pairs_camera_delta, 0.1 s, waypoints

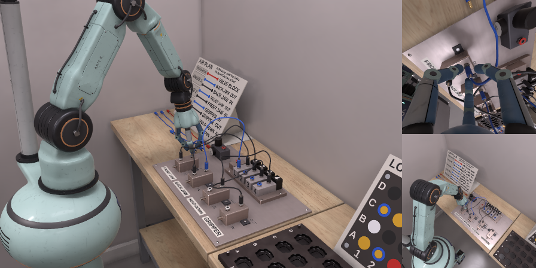R -33 48 1441, 18 91 38, 87 3 -50, 25, tips 0 -21 147, 18 10 147, -17 10 147. Camera 755, -2 -90 -44

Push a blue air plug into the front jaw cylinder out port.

position x=+0 y=+1 z=+0 rotation rx=+2.8 ry=-7.9 rz=+6.2 grip=+1 thumb thumb_x=+0 thumb_y=+0 thumb_z=+0 index index_x=+0 index_y=+1 index_z=+0 middle middle_x=-1 middle_y=+1 middle_z=+0
